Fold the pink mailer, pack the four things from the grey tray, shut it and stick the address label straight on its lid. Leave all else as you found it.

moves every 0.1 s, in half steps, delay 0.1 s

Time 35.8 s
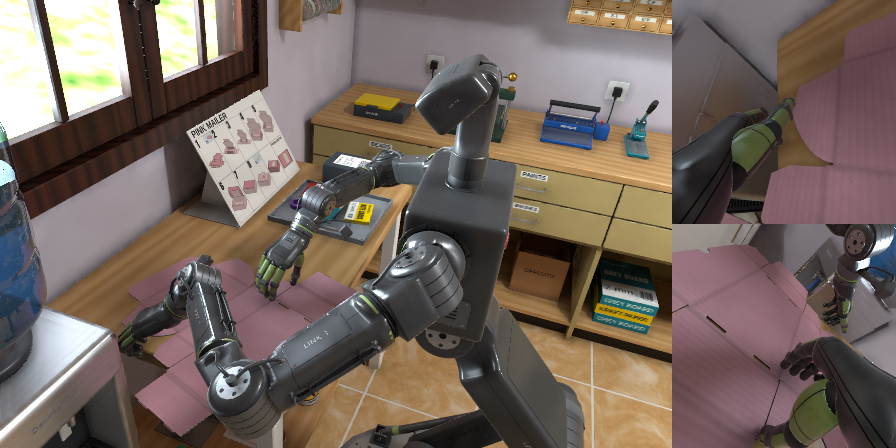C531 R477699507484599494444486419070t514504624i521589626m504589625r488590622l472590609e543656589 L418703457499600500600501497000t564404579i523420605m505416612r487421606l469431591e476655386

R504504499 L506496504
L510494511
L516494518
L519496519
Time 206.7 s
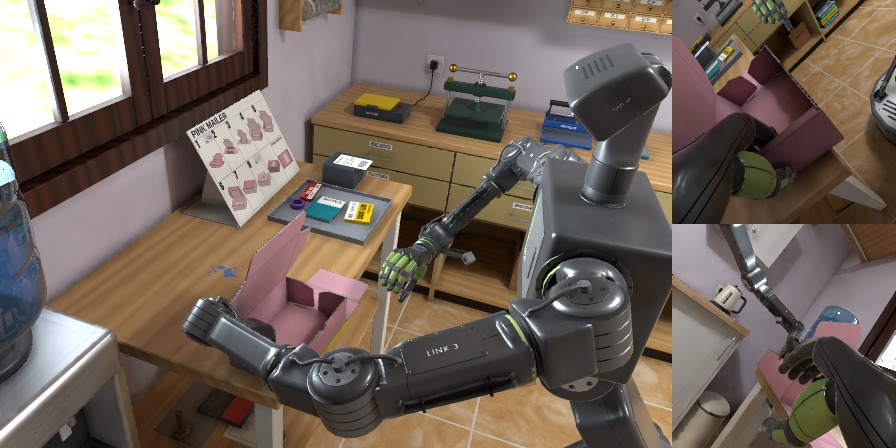C531 R546695501454561435466420450055t515512624i521582626m504582625r488583622l473585609e623634564 L472696440501600504452504412005t516456624i521436625m504437624r487436621l473432609e512634372

R502594501491498505500
R494592502495498504500
R487570506497500503500
R484546509
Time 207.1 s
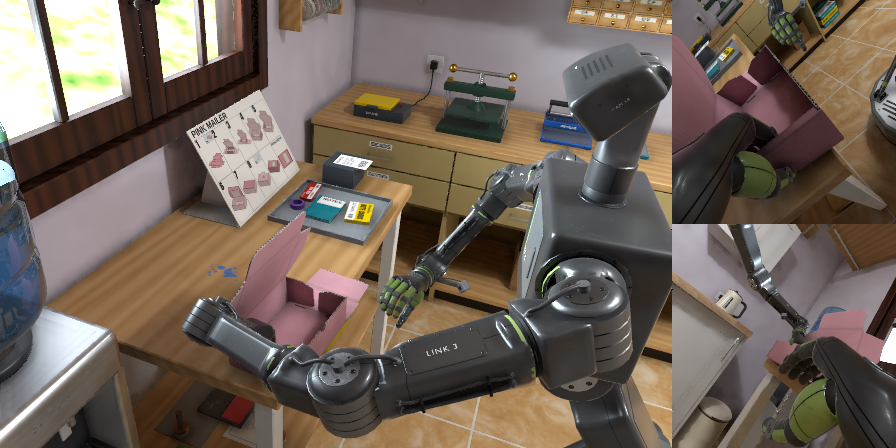C531 R546715501453553430471415455055t515512624i521582626m504582625r488583622l473585609e616651557 L472696440501600504452504412005t516456624i521436625m504437624r487436621l473432609e512634372

R487522506500500500500
Lt500489496i500508498r500501500
hold
R502498499
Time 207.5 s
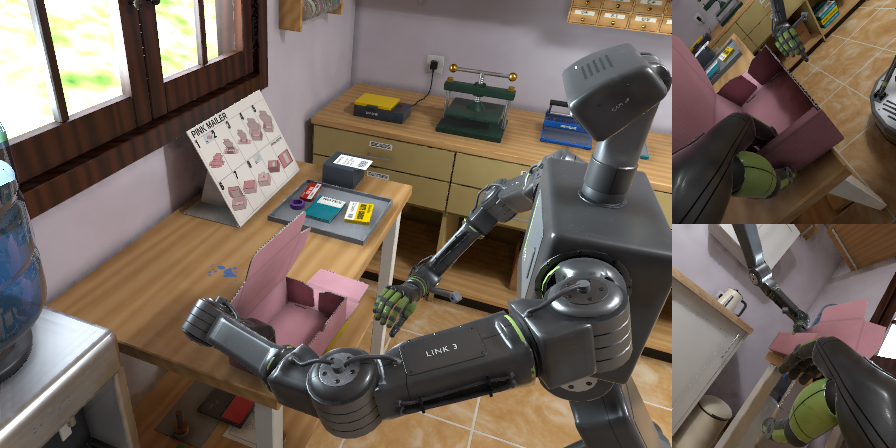C531 R544722503452552429471415457055t515512624i521582626m504582625r488583622l473585609e612656552 L472696440501600504452504412005t515456624i521436625m504437624r487436621l473432609e512634372

hold
hold
L501498498
L501498496
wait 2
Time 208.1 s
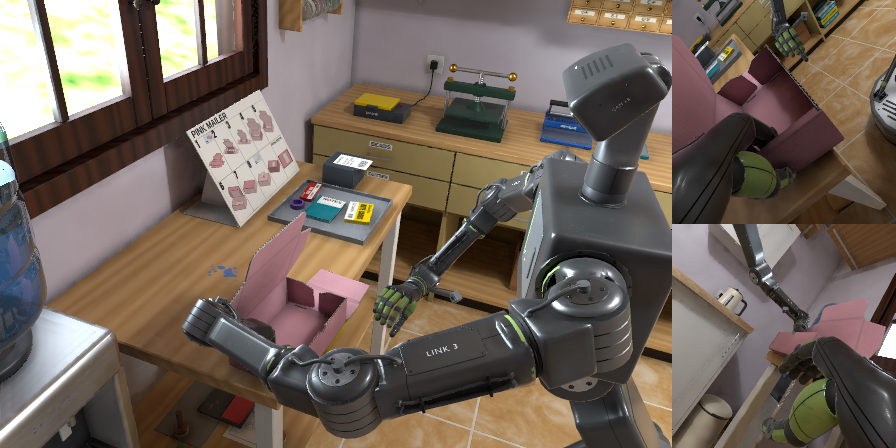C531 R544722503452553429471415456055t515512624i521582626m504582625r488583622l473585609e612656553 L472696440501600503452504412005t515457624i521437625m504437624r487437621l473432609e512634372

hold
L501498498500502500500
L502498499500504500500
L502498499500506500500
L502498499500506500500
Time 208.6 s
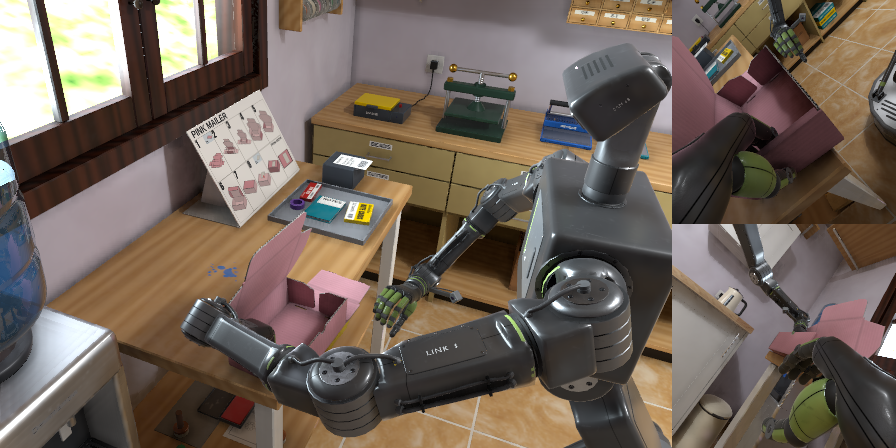C531 R544722503452553429471415456055t515512624i521582626m504582625r488583622l473585609e612656553 L472696440501600504450504413005t515457624i521437625m504437624r487437621l473432609e512634372

L499498498500506500500
L499498498500506500500
hold
Lt500487495r500501500
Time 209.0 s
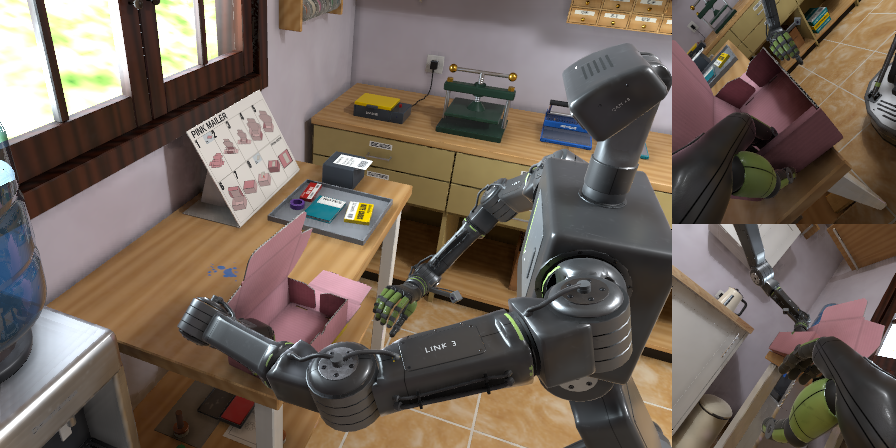C531 R544722503452553429471415456055t515512624i521582626m504582625r488583622l473585609e612656553 L472696440502600504447504415005t515457624i521436625m504438624r487437621l473432609e512634374

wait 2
Lt500494498i500504499m500503499
Lt500501500i500501500m500501500
Lt500502500i500498500m500498500r500497500l500498500
Lt500504500i500496500m500496500r500495500l500495500
Lt500517500i500489500m500490500r500490500l500489500
Lt500528500i500480500m500481501r500486501l500482500
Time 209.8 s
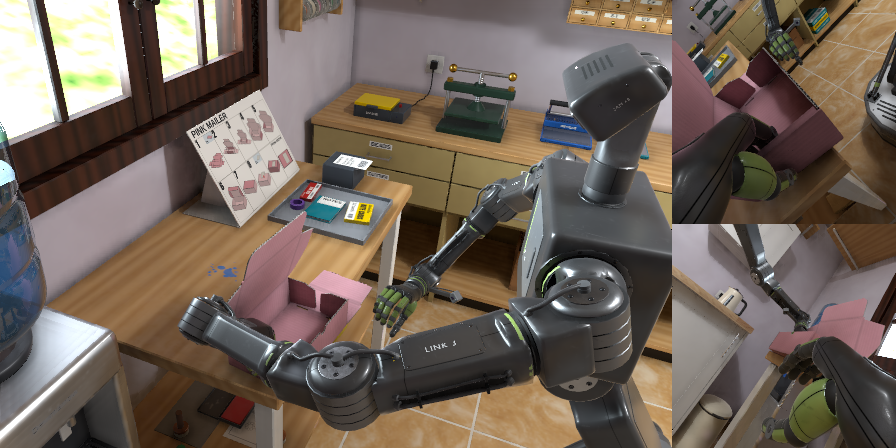C531 R544722503452553429471415456055t515512624i521582626m504582625r488583622l473585609e612656553 L472696440502600504447504415010t515459624i521434625m504435624r487435621l473430609e512634374

Lt500522500i500487500m500485501r500488500l500490500
Li500497500m500495501l500498499
Lr500498500
hold
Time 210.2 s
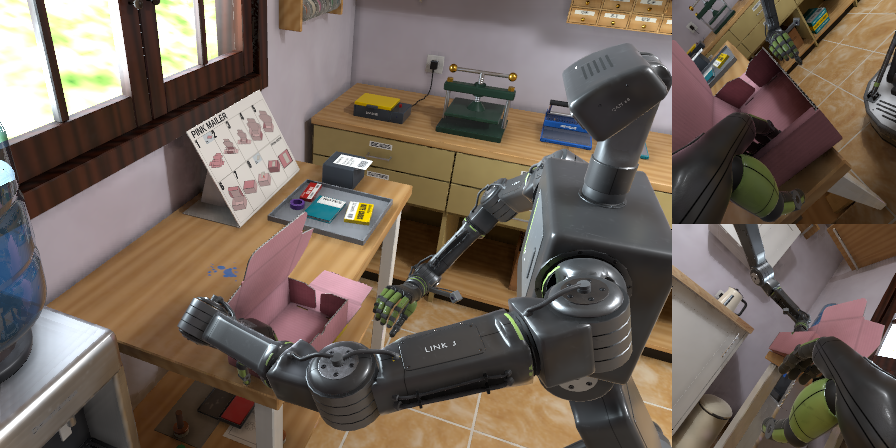C531 R544722503452553429471415456055t515512624i521582626m504582625r488583622l473585609e612656553 L472696440502600504447504415052t515485624i521418626m504419625r487421621l473417609e512634374

hold
hold
L504482501
L507462502
L507436504501500502500
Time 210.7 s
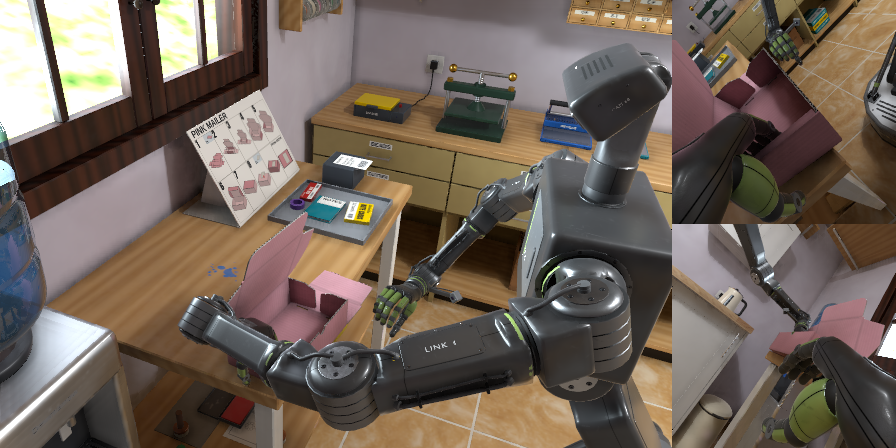C531 R544722503452553429471415456055t515512624i521582626m504582625r488583622l473585609e612656553 L472695440502600504447504415050t515486624i521421626m504421626r487420622l473418609e511633374

L509424508
L514434525498502501500
L521456544496504501500
R497498503 L527482563496506501500
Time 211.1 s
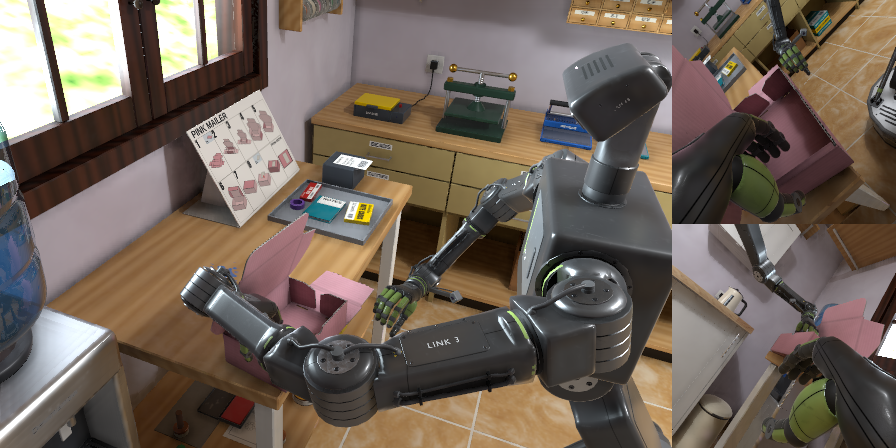C531 R544722503452553429471415456055t515512624i521582626m504582625r488583622l473585609e612656553 L474682443501600503446503416050t515486624i521421626m504421626r487420622l473418609e510627372

R492498507e485498500 L527502571496504499500
R486498508500498500500 L522524562498504499500
R480496510 L515542546499502498500
R480498510 L509566522
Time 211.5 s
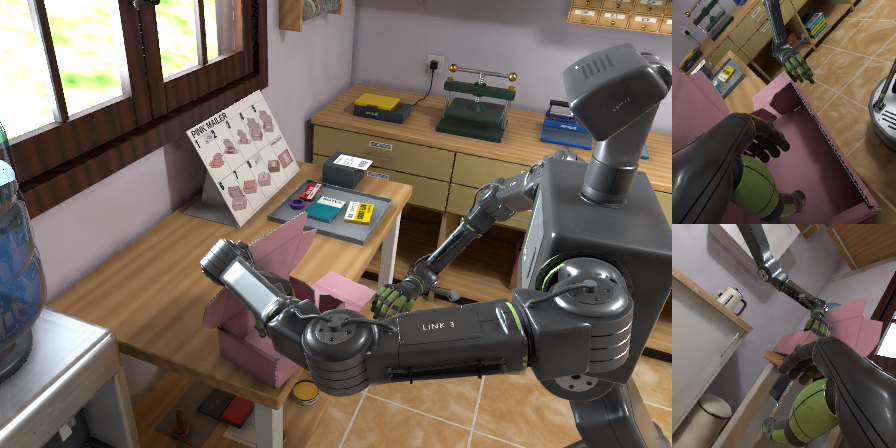C531 R542722504453552429471415456055t515512624i521582626m504582625r488583622l473585609e610656552 L479682457501600500443501418050t515486624i521421626m504421626r487420622l473418609e509626383

R478496511501498502500 L504578505
R478496511 L501566498
R476498511502498499500 L501544498
R476498511 L501526498
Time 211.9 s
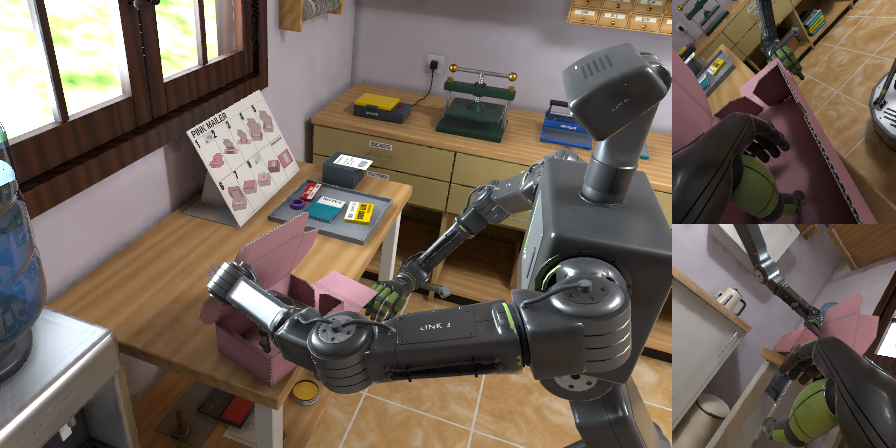C531 R537722507453552429472415456055t515512624i521582626m504582625r488583622l473585609e606657551 L479697460502600500443501418050t515486624i521421626m504421626r487420622l473418609e511634389

R478498511500498500500 L501516498
R478498509500498500500 L501512496
R478498509500498500500 L501516496t499500500
R481500507 Lm500499500
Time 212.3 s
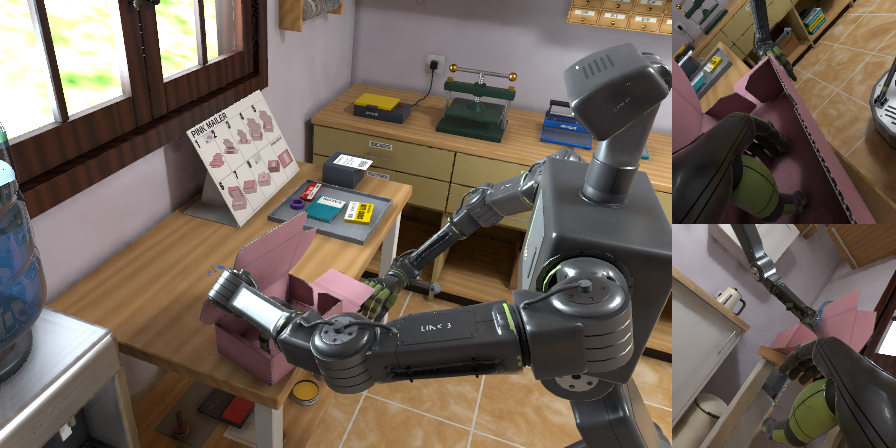C531 R532722509455553428473415455055t515512624i521582626m504582625r488583622l473585609e601659549 L479700460501600501443501418050t516486624i521421626m504421625r487420622l473418609e512635391

R485500506 L501518496
hold
R498498501 Lt498499500i499500499
hold
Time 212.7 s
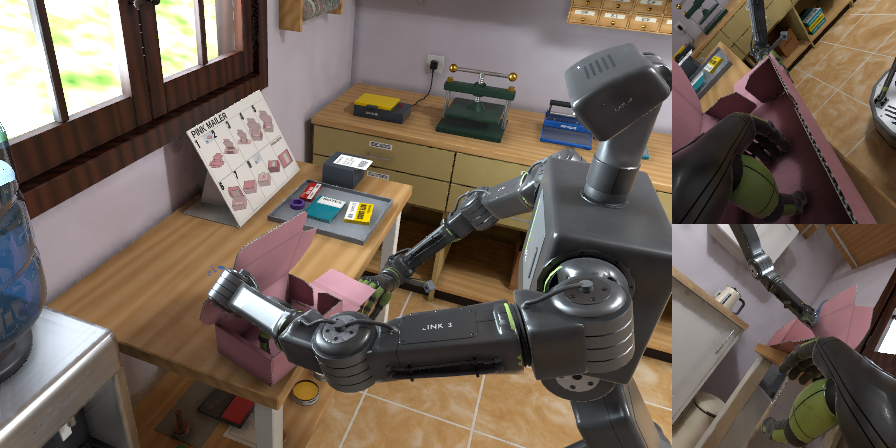C531 R529722511455552428473415455055t515512624i521582626m504582625r488583622l473585609e598660547 L479700460502600500443501418051t516486624i522421626m504421625r487420622l473418609e512635391

Lt498499501
Lm500499501
R502490499 L500516494499502498500t497498501i500500501
R504482499 L500516494499502496500m500498501
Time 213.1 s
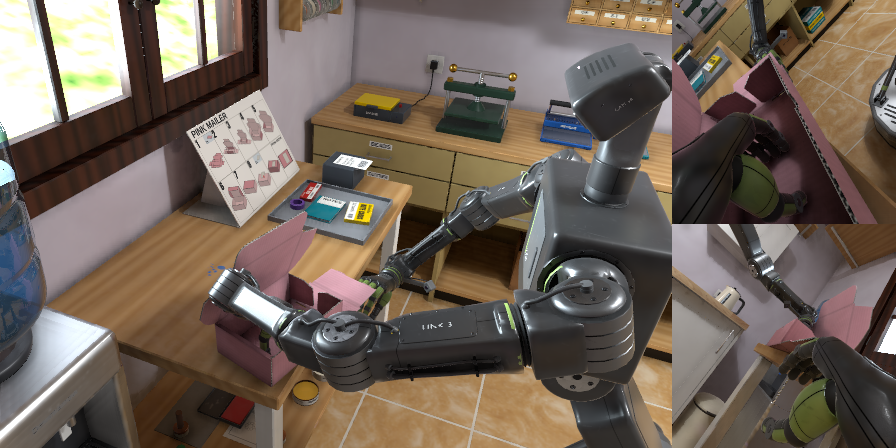C531 R529722511455552428473415455055t515512624i521582626m504582625r488583622l473585609e598660547 L479700461501600500443500418051t516486625i521421625m504421625r487420622l473418609e512635391

R504470499 L501516496498500494500t496499500
R502462499500502500500 L501516496498500492500
R502458499500504500500 L501516496495500491500
R500460500 L501516496495500491500t495499500
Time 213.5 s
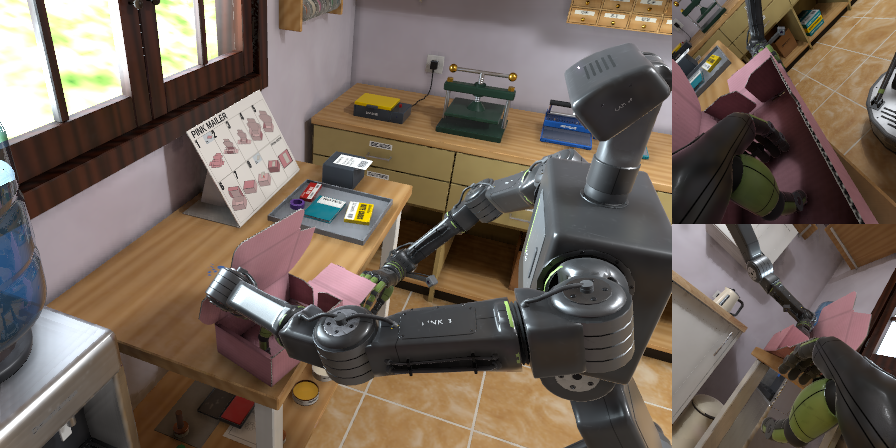C531 R530716511455553428472415455055t515512624i521582626m504582625r488583622l473585609e602655551 L479700461504600498443501418050t516486625i521421626m504421625r487420622l473418609e512635395

R498458499500502500500 L501516496495500491500
R494456495500504500500 L501516496495502491500
R490456495502504499500 L499516496493502492500t495499499m499498502
R486460496 L501514498494500493500
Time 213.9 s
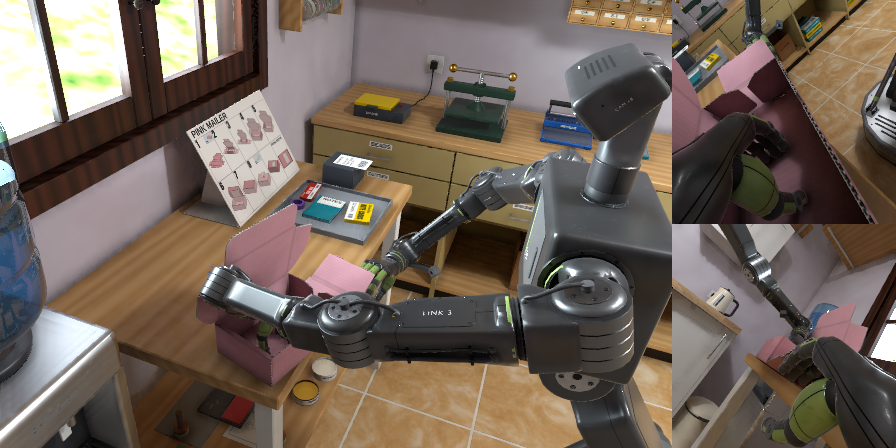C531 R529708511453553429471415456055t515512624i521582626m504581625r488583622l473585609e606649556 L479700461510599495443501418050t516486625i521421626m504421625r487420622l473418609e514634403

R484462494502502499500 L503514495496500495500
R483462490500504500500 L504514493497500497500e521500552
R481462491500504500500m500501499
R479466493501504498500 L506514492496500499500m499496503
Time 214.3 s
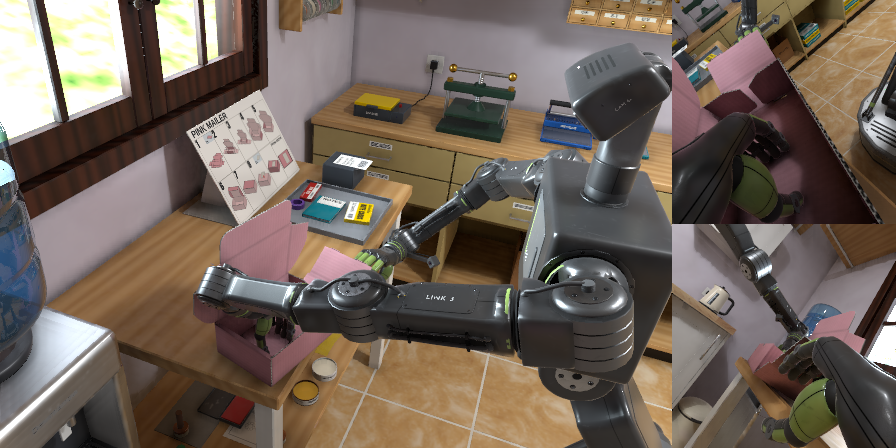C531 R526700510451554431470416455055t515512624i521582626m504581625r488583622l473585609e608645559 L479700461514599493443502418049t513485624i521421626m504422624r487420622l473418609e518632414

R475468493501504498500 L506512492t499499500
R475468493502504499500 L506512492495500497500t500499500
R477476494m499502501 Lt501500500m500495503
R484482494502502499500 Lt502500501
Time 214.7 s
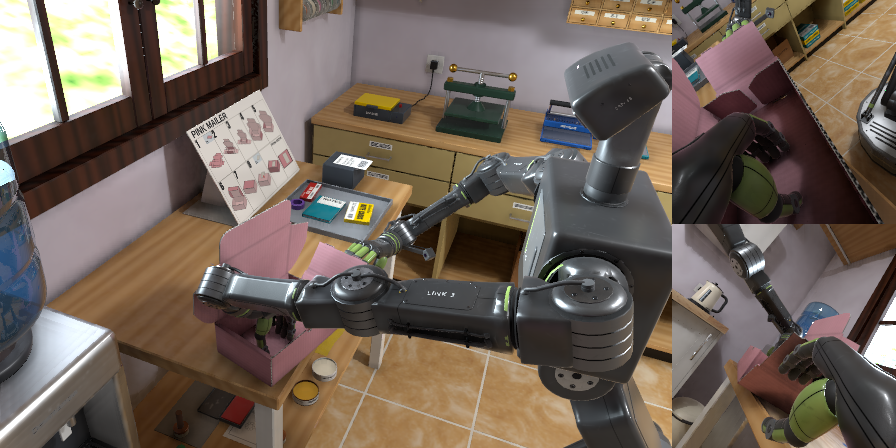C531 R521693509450555433468417456055t515512624i521582626m504581624r488583622l473585609e608642560 L479699461515599493443503418049t512485624i521421626m504422625r487420622l473418609e518632415

R492490494 Lm500494503
Lt502500501
Rm500502500 Lt503501500m500493503
hold
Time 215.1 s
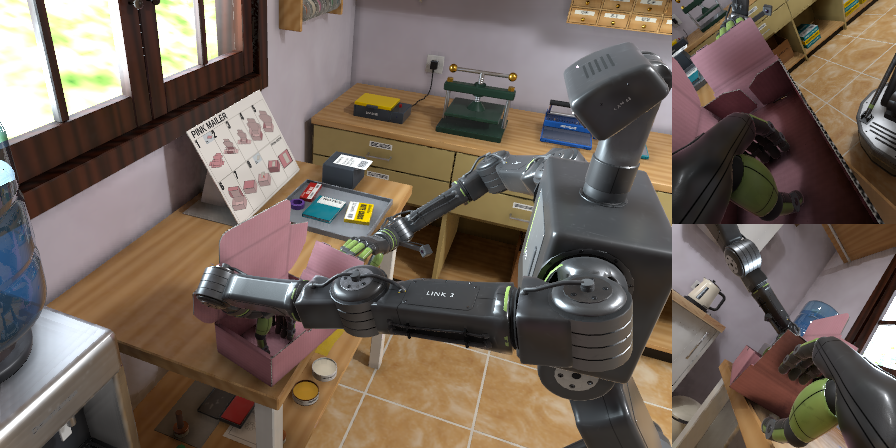C531 R519691508450556434467417455055t515512624i521582626m503582625r488583622l473585609e608641561 L479699461515599493443503418048t513484625i521421626m504422625r487420622l473418609e518632415

R499498498 Lt503502500
R494494495 Lt501501500m500493503
R488488493m501501500
R480482489502502499500 Lt499500500m500492503
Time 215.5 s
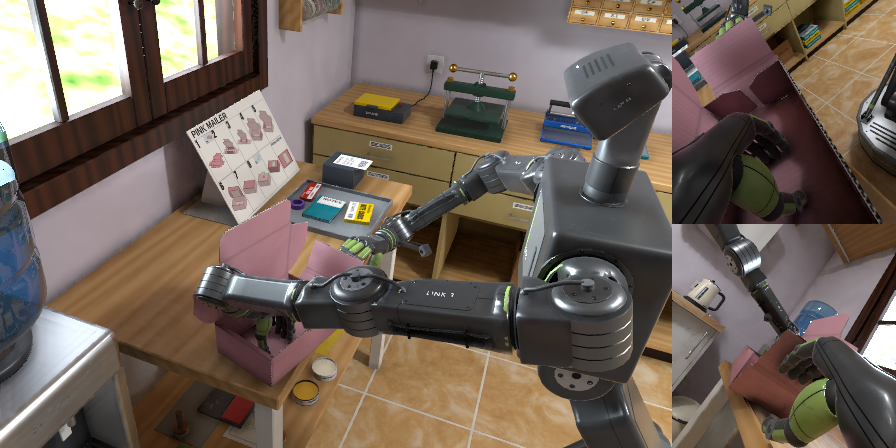C531 R518690508450556434467417455055t515512624i521582626m504582625r488583622l473585609e607641561 L479699461515599493443503418050t516486625i521421626m504422625r487420622l473418609e518632415

R476478488503502497500
R475476486
R475478484501502498500 Lm500491503
R474482483504502499500
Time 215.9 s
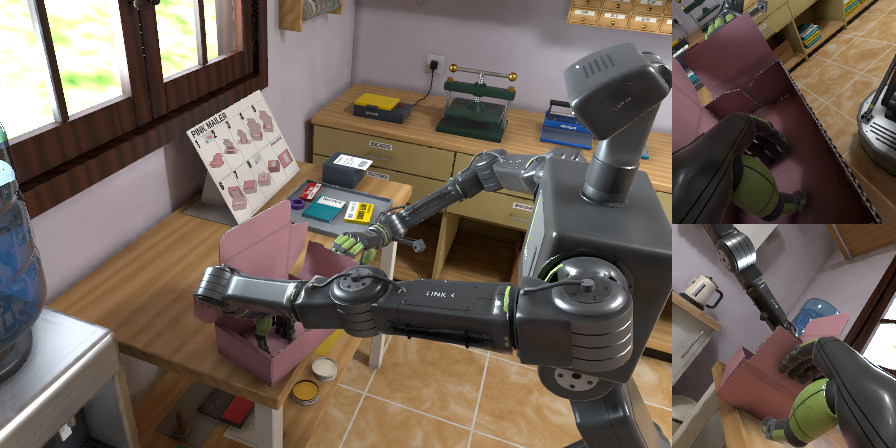C531 R513686506450557435465418454055t515512624i521582626m505582625r488583622l473585609e605640561 L479699461515599493443503418050t515486625i521421626m504422625r487420622l473418609e518632415

R474486483
R474486481503500497500m499501501 Lm501491503
R473488479e475492499
R474488476503500497500m499500500
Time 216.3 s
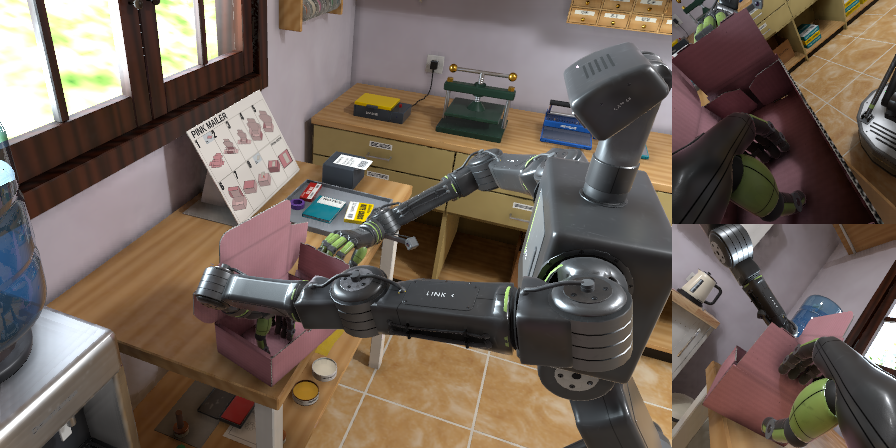C531 R506683502451560437464420453055t515512624i521581626m504583626r488583622l473585609e600639560 L479699461515599493443503418050t515486625i521421626m504421625r487420622l473418609e518632415

R476492476
R476492474504500499500i500501499m500499499 Lm500491503
R474496474504500499500i500502500
R475498472503498497500
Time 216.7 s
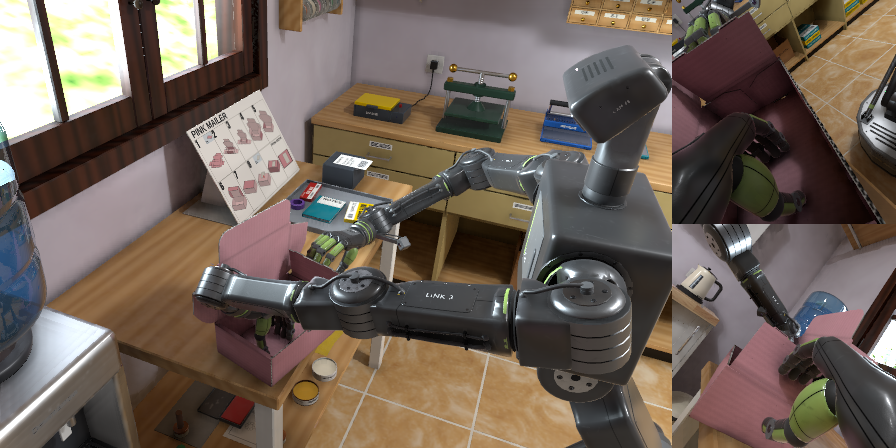C531 R502682498451562438463421451054t515512624i521579625m504582625r488583622l473585609e596639560 L479699461515599493443503418050t515486625i521421626m504421625r487420622l473418609e518632415

R475500472505498496500i499504500 Lm500490503
R478500473508498493500i499505500
R483504478512498490500i500505500
R489504484512498490500m500501501
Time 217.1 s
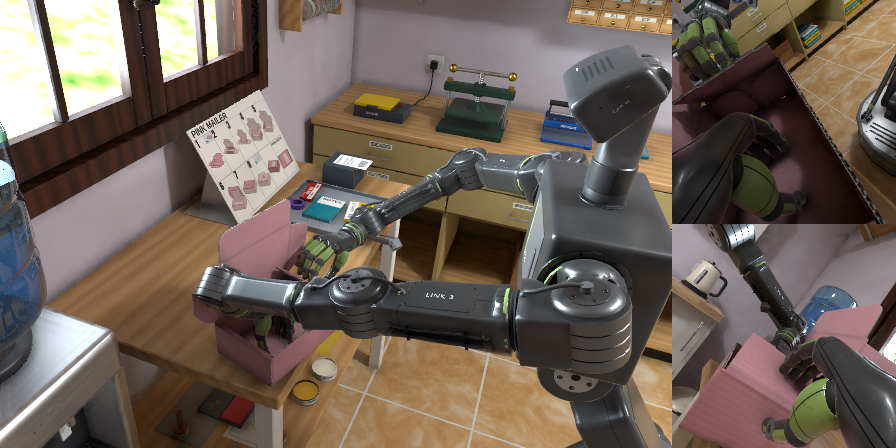C531 R497682493455566440461425447055t515512624i520583625m504580624r488583622l473585609e590638558 L479699461515599493443503418050t515486625i521421626m504421625r487420622l473418609e518632415

R495504489510498493500i500499500
R498502494507498496500i500498500
Rm500502501
hold
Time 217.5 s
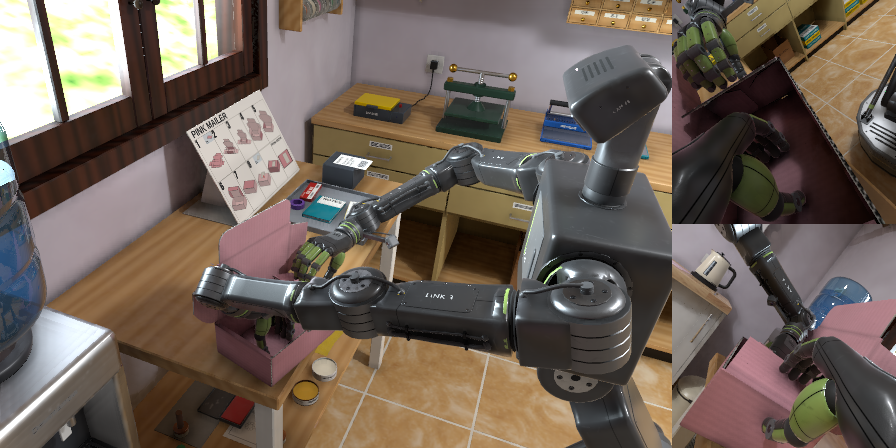C531 R496683491459571443459430442055t515512624i521582625m504581625r488583622l473585609e587635558 L479699461515599493443503418050t515486625i521421626m504421625r487420622l473418609e518632415

Lm499490503
R499500496m501501501
R496502495503500497500
R494504493507500494500
R493508492512500492500m500501500
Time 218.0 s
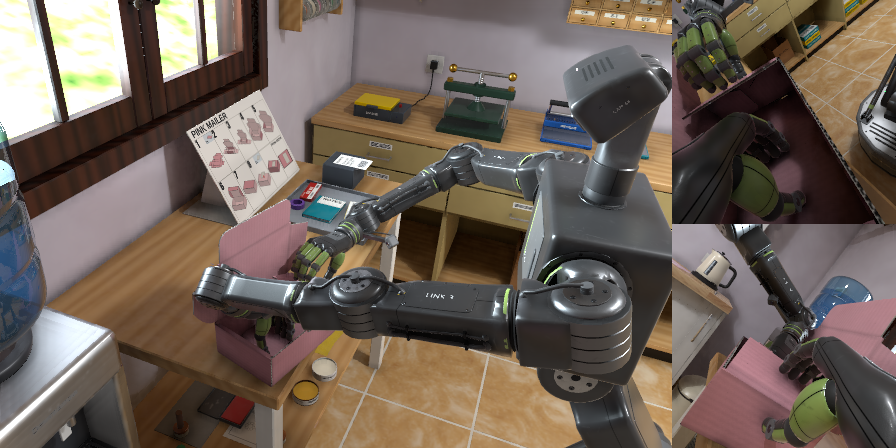C531 R496683491459572444458431441056t515511624i521582625m504582626r488583622l473585609e587635557 L479699461515599493443503418050t515486625i521421626m504421625r487420622l473418609e518632415

R493512492514500490500
R494514493512500492500
R495516497510500493500 Lt501500500
R498516499510500493500m499499500 Lt501501499
